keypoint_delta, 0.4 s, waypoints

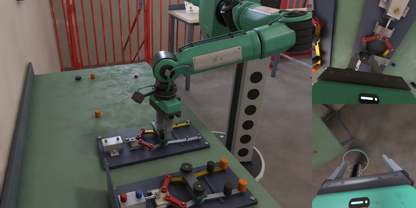R -87 253 1712, 1 100 0, 3 0 100, 110. L 23 470 711, 0 100 0, -44 0 90, 37. Base. Camera 1397, 0 47 88, 100 0 0

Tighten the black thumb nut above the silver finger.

R500500500500500500500500500 L499500501470501459531501538 B500500500
